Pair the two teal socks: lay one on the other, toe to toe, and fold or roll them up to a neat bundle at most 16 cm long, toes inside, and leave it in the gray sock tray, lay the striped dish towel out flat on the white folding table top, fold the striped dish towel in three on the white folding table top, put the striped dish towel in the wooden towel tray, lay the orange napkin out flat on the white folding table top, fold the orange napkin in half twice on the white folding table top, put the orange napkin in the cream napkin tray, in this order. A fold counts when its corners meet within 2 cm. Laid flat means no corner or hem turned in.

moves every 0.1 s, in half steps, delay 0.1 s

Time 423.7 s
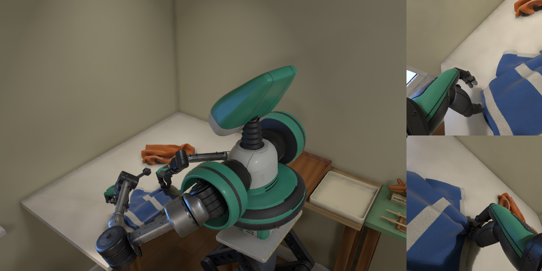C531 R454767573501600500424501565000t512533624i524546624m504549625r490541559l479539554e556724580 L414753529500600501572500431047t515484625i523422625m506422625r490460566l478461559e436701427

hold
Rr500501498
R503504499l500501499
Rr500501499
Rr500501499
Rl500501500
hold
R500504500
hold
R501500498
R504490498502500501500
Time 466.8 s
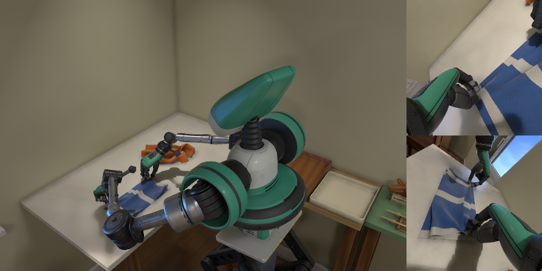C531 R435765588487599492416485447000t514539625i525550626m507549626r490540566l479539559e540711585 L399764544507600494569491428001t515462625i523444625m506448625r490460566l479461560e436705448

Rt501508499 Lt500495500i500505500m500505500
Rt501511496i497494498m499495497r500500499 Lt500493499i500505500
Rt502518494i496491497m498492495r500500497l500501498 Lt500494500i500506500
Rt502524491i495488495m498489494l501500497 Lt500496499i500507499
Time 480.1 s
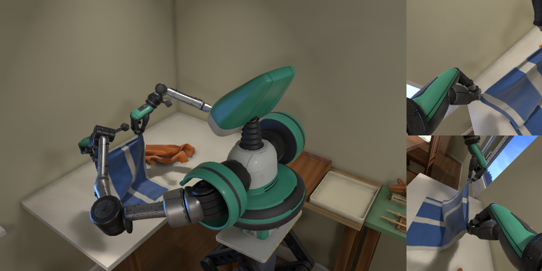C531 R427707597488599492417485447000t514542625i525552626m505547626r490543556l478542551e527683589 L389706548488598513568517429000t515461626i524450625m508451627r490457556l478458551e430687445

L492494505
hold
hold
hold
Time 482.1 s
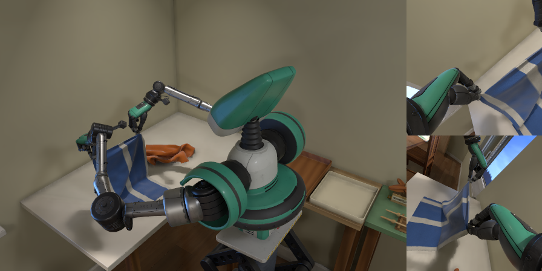C531 R425706598487599492417485447000t514542625i525552626m505547626r490543556l478542551e525681588 L388704550488598513568518429000t515461626i524450625m508451627r490457556l478458551e430687447

hold
hold
hold
hold
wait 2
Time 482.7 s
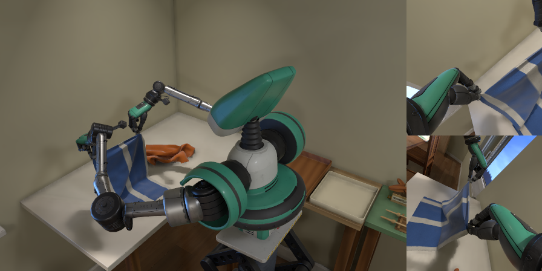C531 R425706598487599492417485447000t514542625i525552626m505547626r490543556l478542551e525681588 L388704550488598513568518429000t515461626i524450625m508451627r490457556l478458551e430687447

hold
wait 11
R500498500 L497492501
R499498502 L496484502
R497498501499502502500 L495480504500498500500
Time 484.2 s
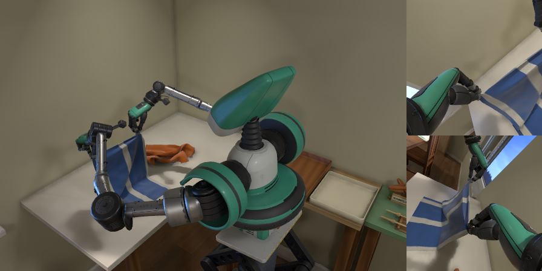C531 R425706598487599492417485447000t514542625i525552626m505547626r490543556l478542551e525681588 L387703550488598513568518429000t515461626i524450625m508451627r490457556l478458551e430686447

L495478504
R498500499 L495478504
R497500501 L495480504
hold
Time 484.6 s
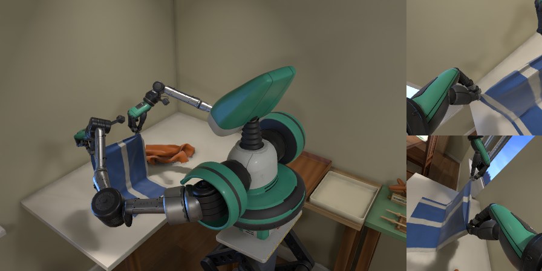C531 R424706598487599492416484448000t514542625i525552626m505547626r490543556l478542551e525681587 L386699551488598513569518430000t515461626i524450625m508451627r490457556l478458551e429684450

hold
hold
L499498497
hold
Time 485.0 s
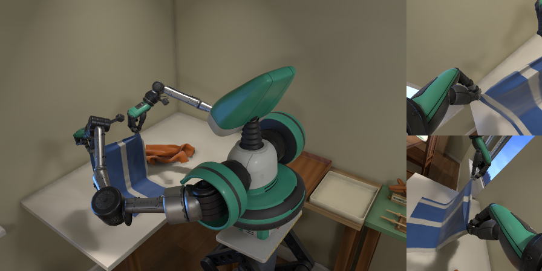C531 R424706598487599492416484448000t514542625i525552626m505547626r490543556l478542551e524681587 L386698551488598513569518430000t515461626i524450625m508451627r490457556l478458551e429684450

hold
hold
hold
hold
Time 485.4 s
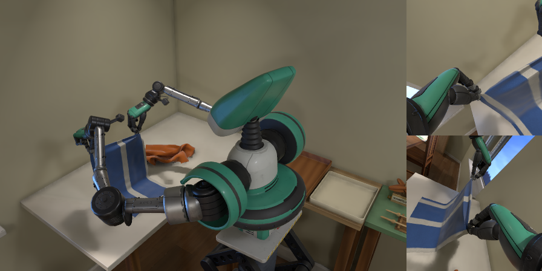C531 R424706598487599492416484448000t514542625i525552626m505547626r490543556l478542551e524681587 L386698551488598513569518430000t515461626i524450625m508451627r490457556l478458551e429684450

hold
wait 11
R508500495 L506500494
R513500492 L515500488499500497500
R519500489 L523502484
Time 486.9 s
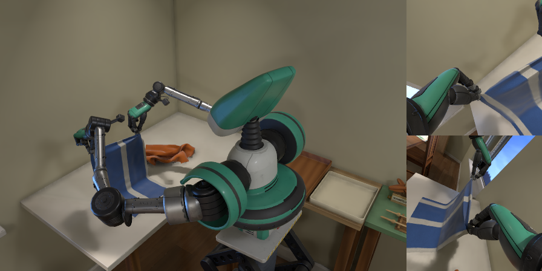C531 R425706597487599492416484448000t514542625i525552626m505547626r490543556l478542551e526682588 L387698550488599513569517430000t515461626i524450625m508451627r490457556l478458551e429684449

R524500485 L527504480500502500500
R526504481 L529506478
R527506480 L529508478
R527510480 L527510477
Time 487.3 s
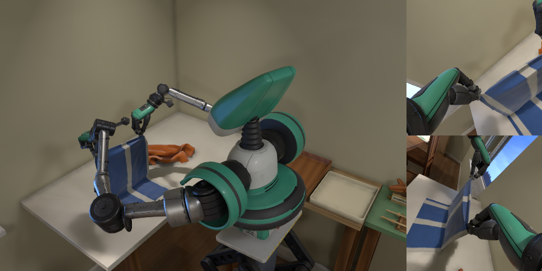C531 R429707594486599492416484448000t514542625i525552626m505547626r490543556l478542551e531686591 L392699546488598513569518429000t515461626i524450625m508451627r490457556l478458551e429686445

R527514480 L527514477
R526516481 L527516477
R526518481 L526518479e504502472
R526520481 L525520480
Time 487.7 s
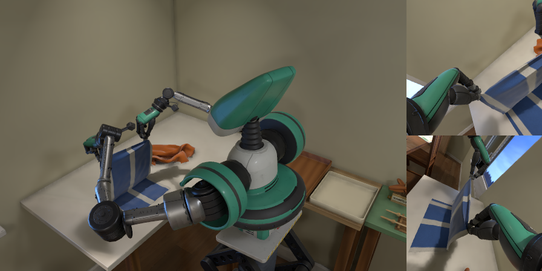C531 R435710590486599492416484448000t514542625i525552626m505547626r490543556l478542551e538690594 L398703541488598513569518429000t515461626i524450626m508451627r490457556l478458551e430687439

R525520483 L524520482
R523524484 L523524484
R521524485 L523524484
R521526485 L523526484
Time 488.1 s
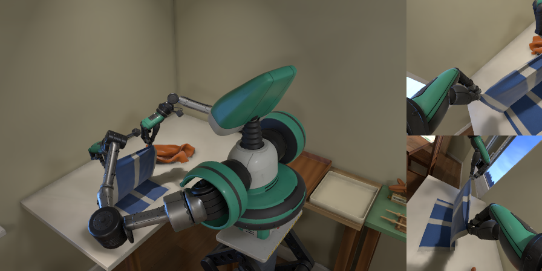C531 R440714586486599492416484448000t514542625i525552626m505547626r490543556l478542551e544694595 L403707538488598513569517429000t515461626i524450626m508451627r490457556l478458551e431689433

R521526485 L520526484
R521526485 L520526484
R519528486 L518528483
R519528486e524508504 L518528483
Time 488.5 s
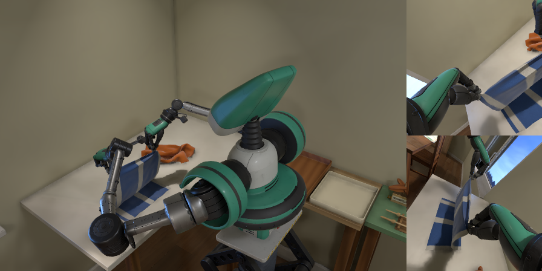C531 R444720583486599492416484448000t514542625i525552626m505547626r490543556l478542551e549698596 L407713534488598513569517429000t515461626i524450625m508451627r490457556l478458551e432690429

R519528486 L517528485
R519528486 L517526485
R519530489 L517528485
R519530489 L517528485
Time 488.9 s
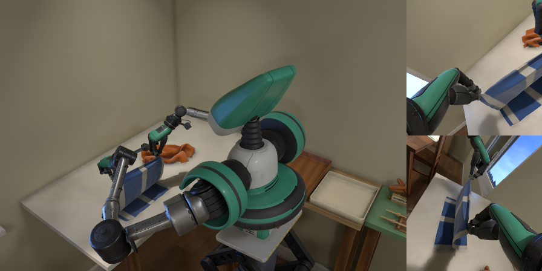C531 R448726580486599492416484448000t514542625i525552626m505547626r490543556l478542551e554700596 L411719531488598513569517429000t515461626i524450626m508451627r490457556l478458551e434692424

R520528487 L516528486
R519528486 L519528486
R519526486 L519528486
R518524488 L516524486
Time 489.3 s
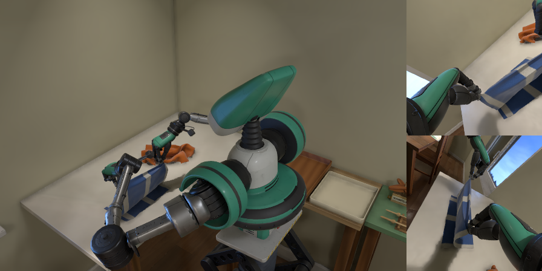C531 R452733576486599492416484448000t514542625i525552626m505547626r490543556l478542551e560703596 L415726528488598513569517429000t515461626i524450626m508451627r490457556l478458551e436694419

R516522486 L515520488
R514518490 L514516490
R510512495 L508512491
R505506496 L503506495
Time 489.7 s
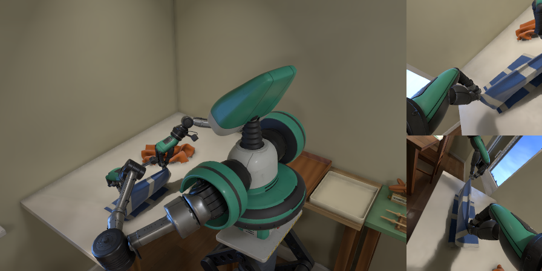C531 R455737574487599492416484448000t514542625i525552626m505547626r490543556l478542551e563704596 L418730526489598513569517429000t515461626i524450626m508451627r490457556l478458551e437694417

hold
hold
hold
L500498500
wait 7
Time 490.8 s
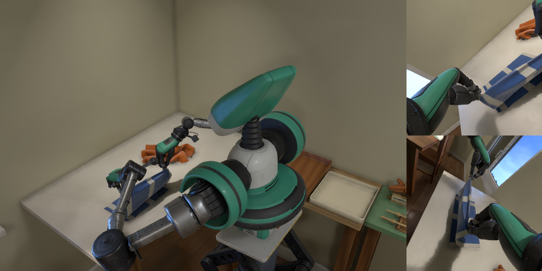C531 R455737574487599492416484448000t514542625i525552626m505547626r490543556l478542551e564705595 L418730526489599513569517429000t515461626i524450626m508451627r490457556l478458551e437695417

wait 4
R505504496 L506506494
R509510494 L511512490
R513516492501500498500 L512518489
R513518492 L513520492e502496489
R509516494 L509518494
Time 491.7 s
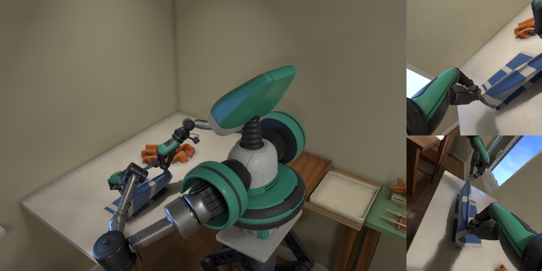C531 R457740573487599492416485448000t514542625i525552626m505547626r490543556l478542551e565705595 L420733524488599513569517429000t515461626i524450626m508451627r490457556l478458551e438695415

R507514497500498500500 L505514496
R503512499 L501512498
R499510502 L497510501
R491508506 L490508508
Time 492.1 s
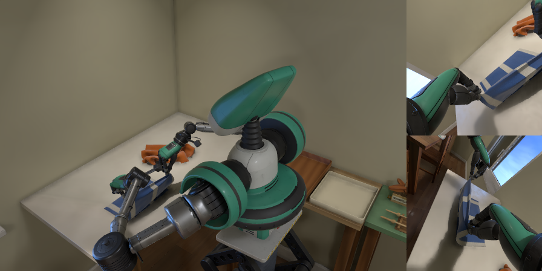C531 R458743572487599492416485447000t514542625i525552626m505547626r490543556l478542551e566706595 L421737523488599513569517429000t515461626i524450626m508451627r490457556l478458551e438695414

R485506512 L484506514
R484504514 L481506514
R484506514 L481506514
R485506512 L481506514
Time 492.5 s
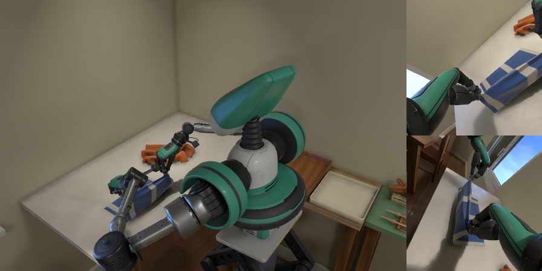C531 R455745574488599492416485447000t514542625i525552626m505547626r490543556l478542551e563707594 L418738526489599513569517429000t515461626i524450626m508451627r490457556l478458551e437697417

R488506511 L482506512
R489506510 L483508511
R489508510 L483510511
R489508510 L485512512
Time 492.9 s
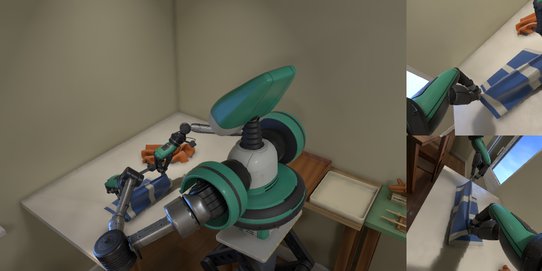C531 R453746576488599492416485447000t514542625i525552626m505547626r490543556l478542551e561708594 L415740529489599513569517429000t515461626i524450626m508451627r490457556l478458551e437698420

R490508508 L485512512
R490508508 L485512512
R492510509 L486512510
R492510509 L485512509
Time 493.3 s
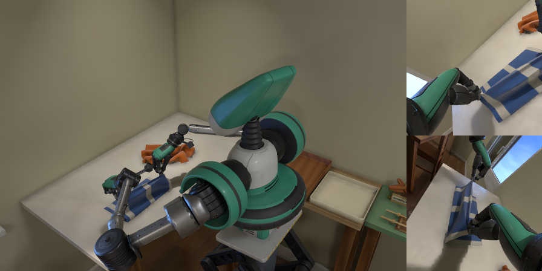C531 R450748578487599492416485447000t514542625i525552626m505547626r490543556l478542551e558708593 L411743531489599513569517429000t515461626i524450625m508451627r490457556l478458551e437699422

R490512508 L487514508
R490512508 L486514510
R490514508 L486514510
R491514506 L486514510
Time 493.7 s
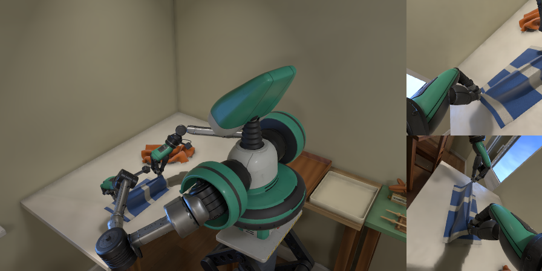C531 R448751580487599492416485447000t514542625i525552626m505547626r490543556l478542551e556709592 L408746534489599513569517429000t515461626i524450626m508451627r490457556l478458551e437701425

R493512507 L487514508
R493512507 L487514508
R493512507 L487516508
R493512507 L490516508
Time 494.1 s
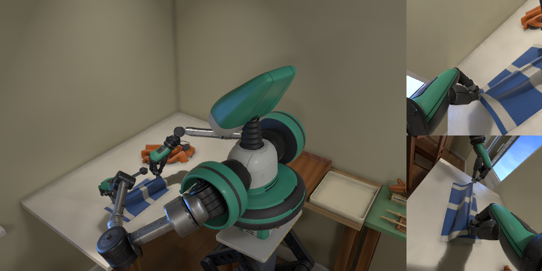C531 R446754581487599492416485447000t514542625i525552626m505547626r490543556l478542551e554710591 L405749536489599513569517429000t515461626i524450626m508451627r490457556l478458551e437702427

R493512507 L490516508
R491512506 L487516508
R491512506 L488518507
R492512505 L491516506
